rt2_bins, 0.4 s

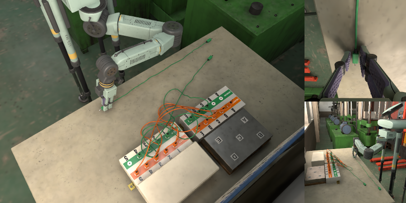R 526 -167 23, 1 -21 -98, 100 5 0, 21. Base. Camera 1114 -344 1009, -41 32 -86, 60 80 1

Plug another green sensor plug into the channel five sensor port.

0 128 128 128 128 128 128 254 128 128 128
